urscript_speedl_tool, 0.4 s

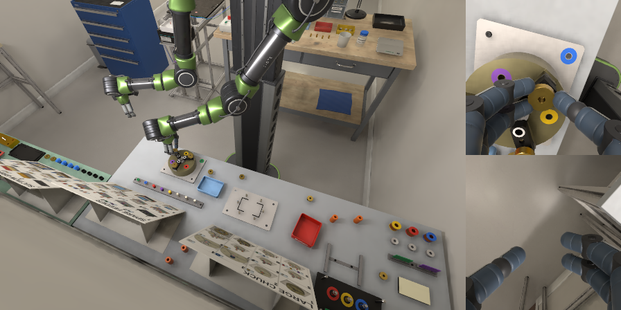R -606 846 915, 1 100 0, 34 0 -94, 34, tips 0 -26 146, 12 25 147, -12 25 146. L -327 866 659, -1 100 0, 23 0 97, 17, tips 0 17 145, 12 -17 146, -12 -16 147. Base. Camera 1808, -4 81 58, 100 4 0

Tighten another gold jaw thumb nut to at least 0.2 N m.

speedl(in_tool([0.000, 0.000, 0.000, 0.00, 0.00, 0.00]), a=5) # right
rq_move(186) # right
set_thumb([0.000, 0.000, 0.000]) # right
set_index([0.000, 0.000, 0.000]) # right
set_middle([0.000, 0.000, 0.000]) # right
speedl(in_tool([0.000, 0.002, 0.000, 0.00, 0.01, 0.73]), a=5) # left
rq_move(252) # left
set_thumb([0.000, 0.000, 0.000]) # left
set_index([0.000, 0.000, 0.000]) # left
set_middle([0.000, 0.000, 0.000]) # left
set_base([0.000, 0.000, 0.000])
